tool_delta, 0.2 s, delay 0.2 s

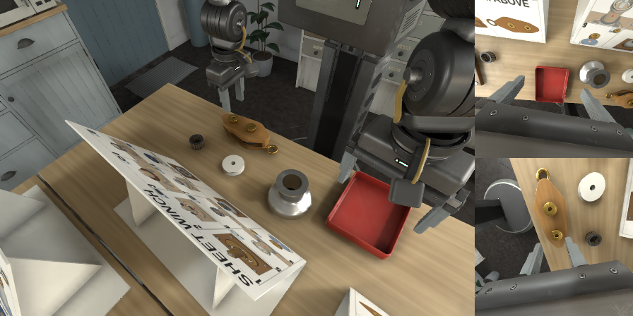R -46 437 548, 0 100 0, -64 0 -77, 44. L 187 353 197, 0 100 0, -69 0 73, 110. Base. Camera 546, -6 78 63, 100 8 0

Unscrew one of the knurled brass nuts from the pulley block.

R500502509500500537500 L500500500 B500500500
